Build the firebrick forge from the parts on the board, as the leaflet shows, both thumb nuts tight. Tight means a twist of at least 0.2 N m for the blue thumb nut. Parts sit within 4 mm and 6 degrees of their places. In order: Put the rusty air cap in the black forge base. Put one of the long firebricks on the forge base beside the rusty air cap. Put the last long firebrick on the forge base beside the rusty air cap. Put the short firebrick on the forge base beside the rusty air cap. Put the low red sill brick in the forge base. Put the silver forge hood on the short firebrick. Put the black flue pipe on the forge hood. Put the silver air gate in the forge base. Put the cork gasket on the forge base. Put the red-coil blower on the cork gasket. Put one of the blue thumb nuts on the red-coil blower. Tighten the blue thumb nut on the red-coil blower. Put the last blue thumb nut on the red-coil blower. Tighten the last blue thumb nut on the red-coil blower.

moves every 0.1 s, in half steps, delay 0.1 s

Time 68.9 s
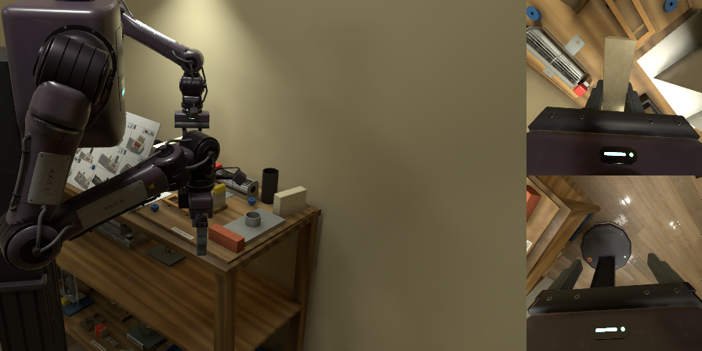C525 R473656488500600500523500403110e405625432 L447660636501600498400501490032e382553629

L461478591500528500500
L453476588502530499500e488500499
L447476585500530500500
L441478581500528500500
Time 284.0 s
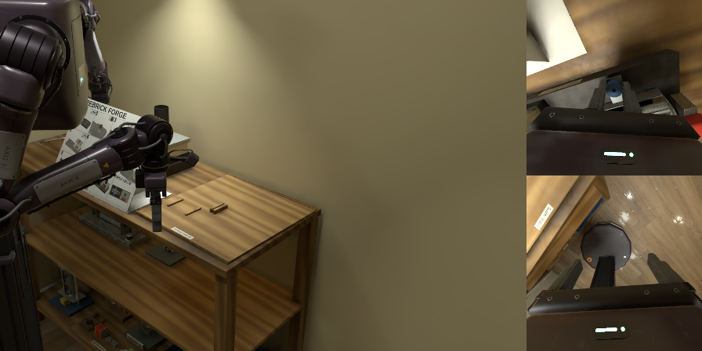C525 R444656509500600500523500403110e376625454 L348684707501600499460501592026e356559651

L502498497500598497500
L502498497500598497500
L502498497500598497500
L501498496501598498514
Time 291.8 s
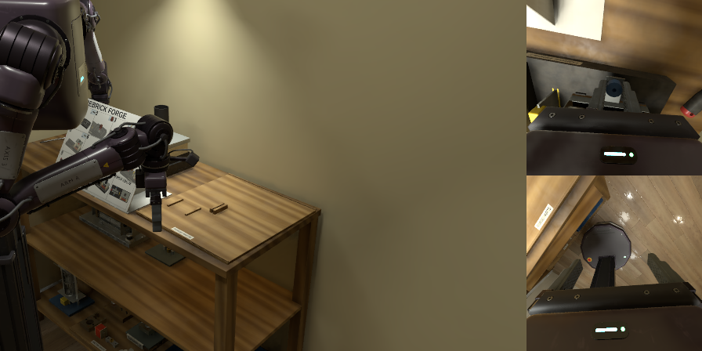C525 R444656509500600500523500403110e376625454 L349684707501600499420501560026e356559651

L500496497501600498500
L500496497501600498500
L500496497501598498500
L501496496501598498500
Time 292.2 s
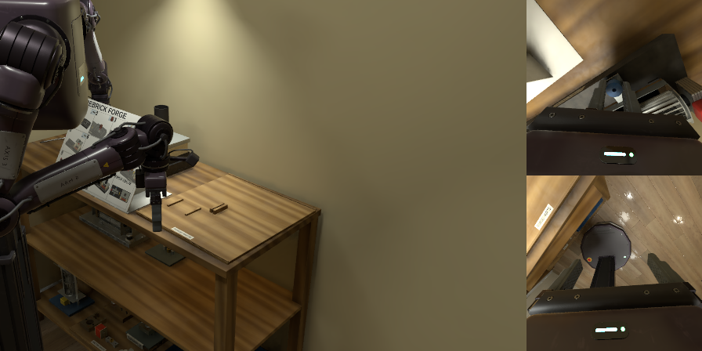C525 R444656510500600500523500403110e376625454 L348684707501600499475501597026e356559651

L501496496501600498500
L501496496501600498515
L501496496501600498510
L501496496501592498500
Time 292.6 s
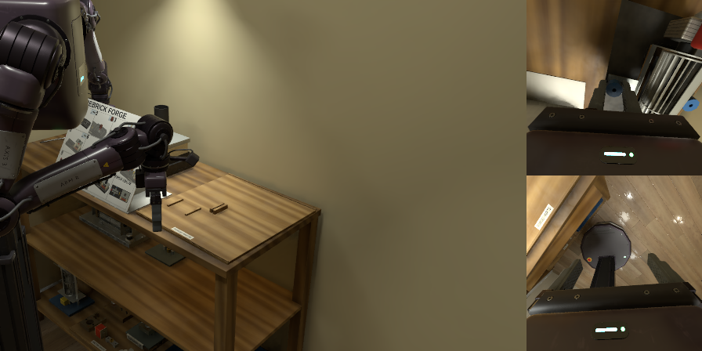C525 R444656510500600500523500403110e376625454 L348684707500600499557501582026e356559651

L501496496501556498500
L498498499500520500500
hold
hold
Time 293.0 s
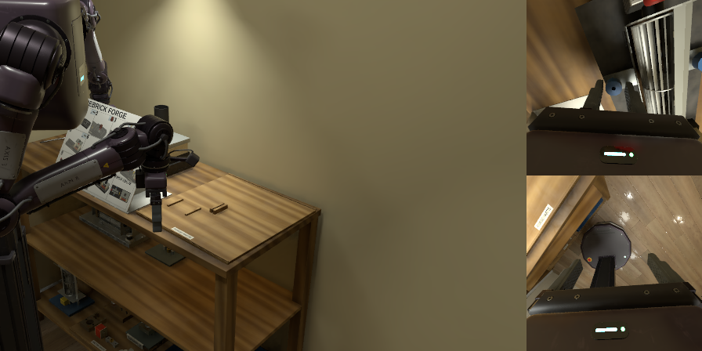C525 R444656509500600500523500403110e376625454 L348684707500600499587500550036e356559651

L498498496
hold
hold
hold
hold
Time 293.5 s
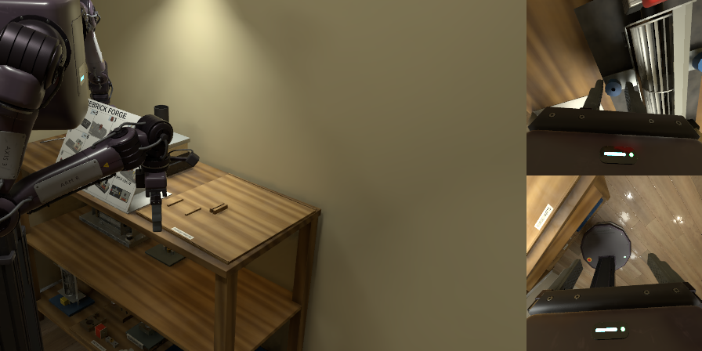C525 R444656509500600500523500403110e376625454 L348684708500600499587500550036e356559651

L498498496500458500500
L498498496500416500500
L497498498500404500500
L498496499500404500500
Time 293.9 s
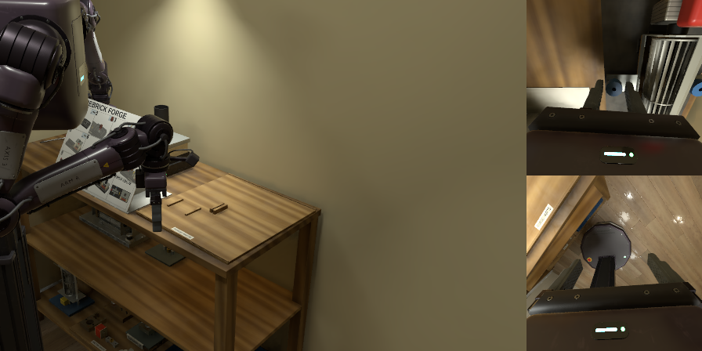C525 R444656509500600500523500403110e376625454 L348684707501600499560501580036e356559651

L500498497500402500500
L498498496500402500500
L498498496500402500500
L498496496500404500500
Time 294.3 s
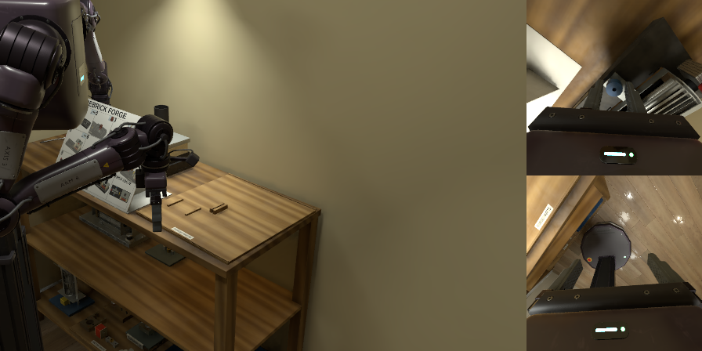C525 R444656509500600500523500403110e376625454 L349685707501600499489501599036e356559651

L500496497500404500500
L498498496500402500500
L500498497500402500500
L497498498500404500464
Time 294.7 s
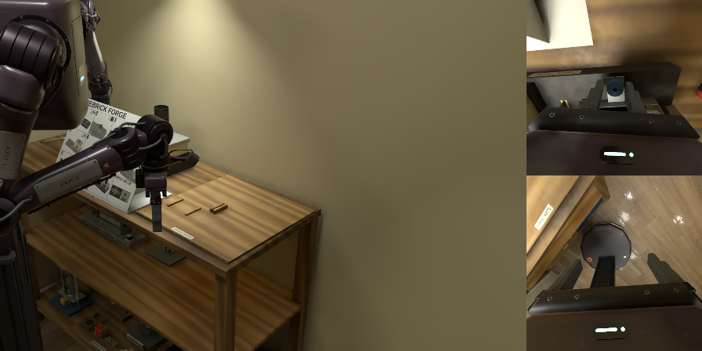C525 R444656509500600500523500403110e376625454 L349685707502600500425501566036e356559651

L497496498500402500500
L498496496498408499500
L500498497500444500500
hold
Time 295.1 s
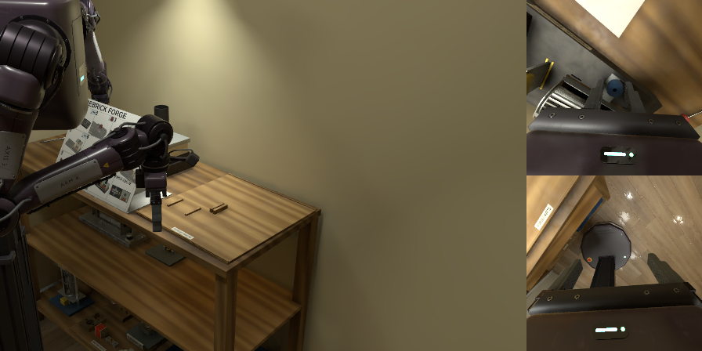C525 R444656509500600500523500403110e376625454 L349684708502600500400502503027e356559651

L500498497500498500500
hold
hold
hold
L500498497500542500500
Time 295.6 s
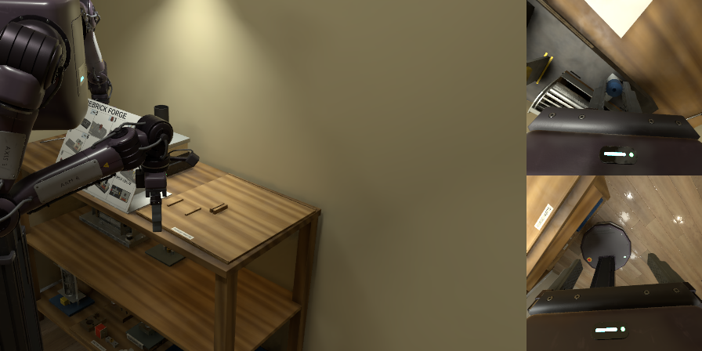C525 R444656509500600500523500403110e376625454 L349684708501600500400501500026e356559651

L500498497500584500500
L500498497501596498500
L500498497501596498500
L500498497501598498500
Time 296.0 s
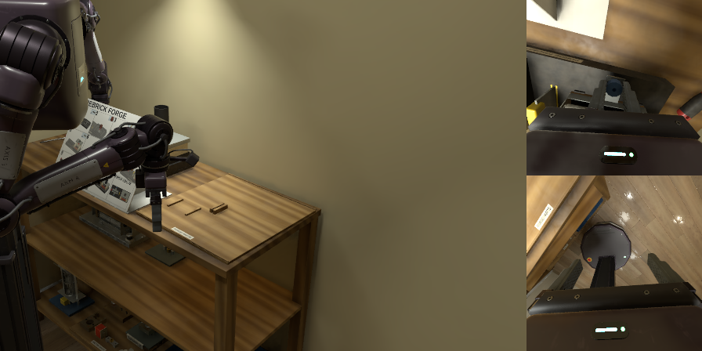C525 R444656509500600500523500403110e376626454 L349684708501600500417501555026e356559651

L500498497501598498500
L500498497501598498500
L500498497501598498500
L500498497501598498500
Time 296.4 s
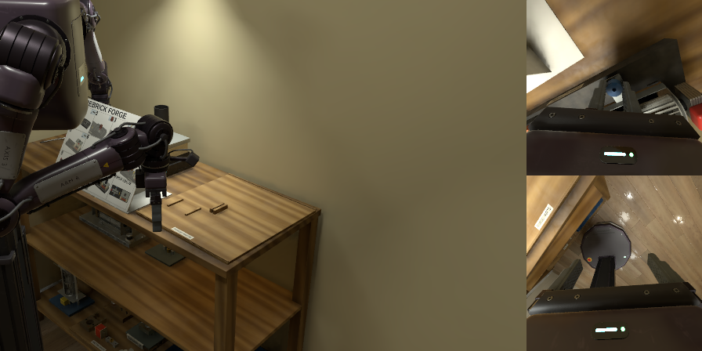C525 R444656509500600500523500403110e376625454 L349684707501600499476501597026e356559651

L500498497501594498500
L500498497501572498500
L500498497501546498500
L500498497501536498500
